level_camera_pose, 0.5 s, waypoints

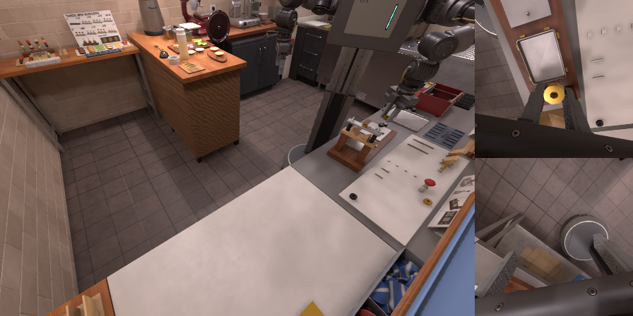R 219 394 1056, 0 100 0, 2 0 100, 110. L 662 489 744, -4 100 3, 19 4 -98, 27. Base. Camera 1580, 0 71 70, 100 0 0
R555599514500600500502500600110 L665622436496600503519504402027 B500500500

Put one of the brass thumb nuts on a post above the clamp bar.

L631615434498600501555501416000
